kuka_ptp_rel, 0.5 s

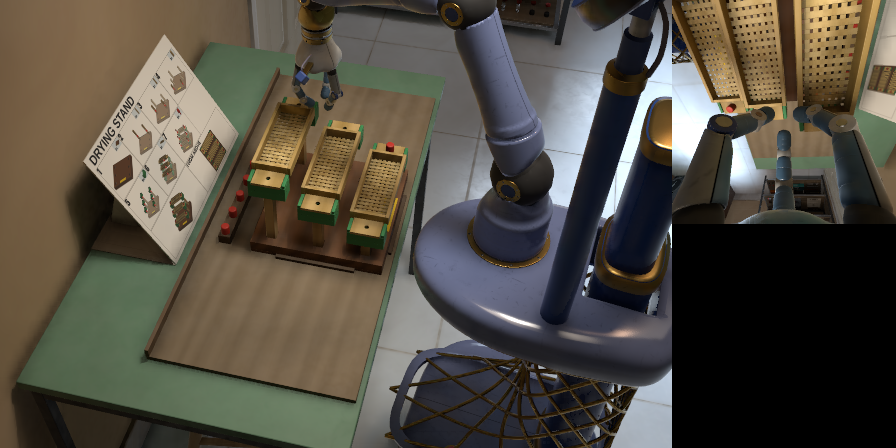R joints 15 21 -1 93 1 69 12, 495 -118 263, -5 2 -100, 88 -47 -5, 26, tips 0 -21 147, 18 10 146, -18 11 147. Torso joints 528. Base. Camera -33 1188 1420, 24 -63 -74, -93 -36 0

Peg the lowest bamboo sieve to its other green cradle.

PTP_REL {A1 -7.63, A2 20.20, A3 0.25, A4 -33.30, A5 -1.34, A6 14.97, A7 11.84}
GRIP(26.1)
